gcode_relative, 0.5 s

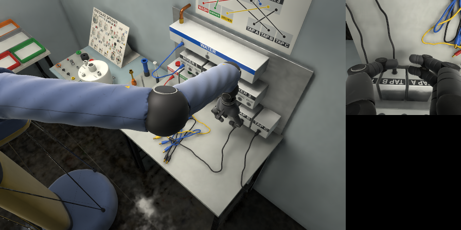R 869 -562 948, 14 1 -99, -9 100 0, 23, tips 0 -23 159, 15 22 160, -15 22 160. Base. Camera 254 -970 1961, 35 49 -80, 76 -64 -6

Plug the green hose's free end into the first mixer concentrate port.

G91 G1 X-9.7 Y14.2 Z-1.4 A0.4 B0.4 C-4.1 S18.6
M100 (thumb) 0.0 1.6 -0.4
M100 (index) 0.0 -1.6 0.0
M100 (middle) 0.0 -1.1 -0.1
